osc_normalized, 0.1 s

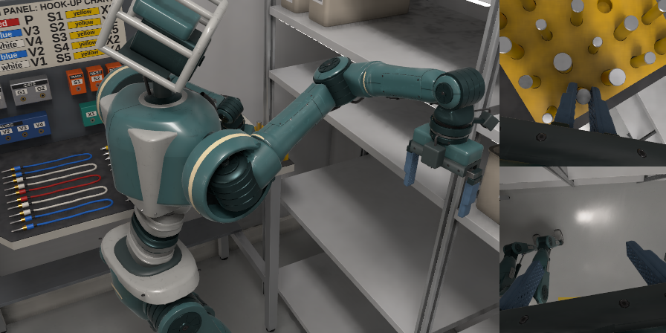R 317 -490 365, 0 0 -100, 0 -100 0, 110. L 404 264 63, 33 26 -91, 62 -79 0, 17. Base. Camera -423 -935 936, 49 68 -54, 81 -59 -1

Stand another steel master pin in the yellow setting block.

[0.000, 0.000, 0.000, 0.000, 0.000, 0.000, -1.00, 0.000, 0.000, 0.000, 0.000, 0.000, 0.000, 0.48, 0.000, 0.000, 0.000]
